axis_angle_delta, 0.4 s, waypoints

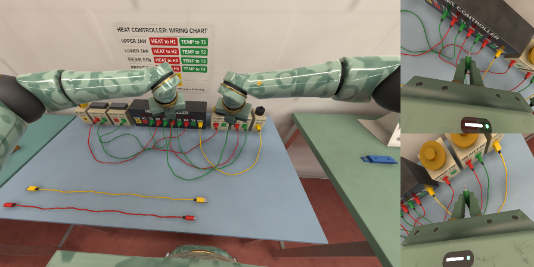R 555 -99 170, 40 -15 -90, -34 -94 0, 12. L 545 147 188, 40 13 -91, 34 -94 1, 12. Base. Camera 142 5 535, 68 4 -73, 6 -100 0

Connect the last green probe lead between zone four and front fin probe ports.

right position: 4.5 0.5 -9.7; rotation: 0.02 0.00 1.00 18.9; gripper: 0.0
left position: 5.9 -6.9 -10.6; rotation: -0.01 -0.01 -1.00 18.3; gripper: 0.0
base: 0.0 0.0 0.0
